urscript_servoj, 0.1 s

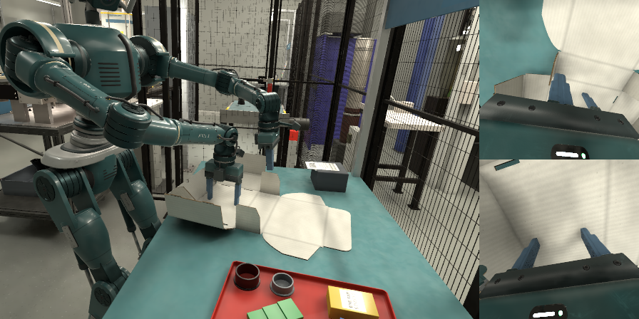R joints 67 7 -93 73 70 -78 -21, 458 18 15, 0 0 -100, 100 -1 0, 81. L joints 77 23 -87 70 75 -80 48, 577 129 107, 12 0 -99, 1 -100 0, 0. Torso joints 434. Base. Camera 760 -748 442, -30 89 -34, 94 33 5
servoj([1.1773, 0.1269, -1.6244, 1.2796, 1.2233, -1.3636, -0.3593]) # right
rq_move(67) # right
servoj([1.3511, 0.4032, -1.5178, 1.2163, 1.3047, -1.3931, 0.8407]) # left
rq_move(255) # left
set_torso([0.434])
set_base([0.000, 0.000, 0.0000])

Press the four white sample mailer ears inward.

servoj([1.1650, 0.1217, -1.6382, 1.2578, 1.2253, -1.3451, -0.3748]) # right
rq_move(66) # right
servoj([1.3551, 0.3153, -1.5442, 1.0172, 1.2862, -1.2960, 0.7487]) # left
rq_move(252) # left
set_torso([0.433])
set_base([0.000, 0.000, 0.0003])
